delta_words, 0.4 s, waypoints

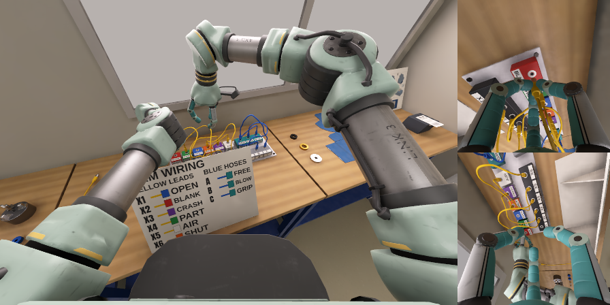R -81 320 471, -11 98 14, -48 7 -87, 39, tips 0 -27 147, 24 14 147, -24 14 147. L -288 558 556, 10 98 15, -52 -7 85, 7, tips 0 13 143, 8 -5 143, -10 -6 142. Base. Head 0 46. Camera 643, 0 72 69, 100 0 0

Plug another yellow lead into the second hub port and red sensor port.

R right 0 close 1i501500500m500500500 L down 11 open 14t500476484i471516474m529517475 B500500500
